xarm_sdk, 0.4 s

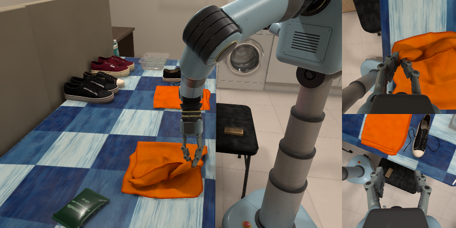R 620 -190 1049, 18 39 -90, 94 -35 3, 75. L 89 512 838, -37 23 -90, 75 65 -15, 3. Camera -406 968 1391, 70 -52 -49, -59 -81 1
right.set_servo_cartesian([619.8, -190.4, 1048.7, 178.0, -25.5, 70.6])
right.set_gripper_position(610)
left.set_servo_cartesian([88.8, 511.9, 837.6, -170.8, -24.3, 127.0])
left.set_gripper_position(28)

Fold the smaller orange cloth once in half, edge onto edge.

right.set_servo_cartesian([620.0, -190.5, 1048.6, 178.0, -25.5, 70.6])
left.set_servo_cartesian([74.3, 516.8, 827.3, -171.9, -24.0, 127.0])
left.set_gripper_position(44)
